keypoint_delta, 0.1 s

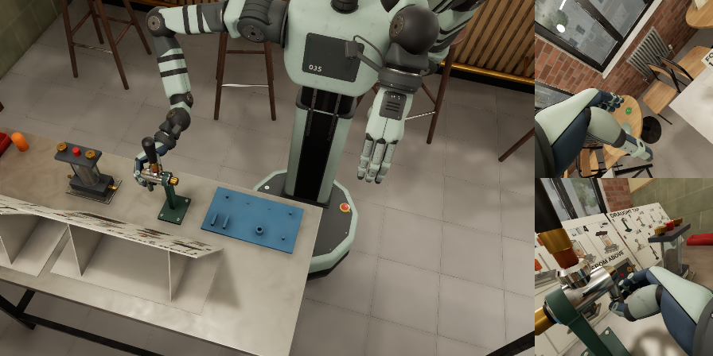R -282 1020 682, 16 41 -90, -98 -1 -18, 14, tips 13 25 104, 20 53 105, 4 52 104, -8 34 52. L 196 574 456, 0 100 0, 27 0 96, 81, tips 13 10 103, 18 -89 104, 3 -89 105, -11 -90 102. Base. Camera 1126, 4 82 57, 100 -4 0

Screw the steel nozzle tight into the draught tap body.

R462499484559501534592502525t502517494i499491497m500494498r500500499 L502501499499499500499499500 B500500500
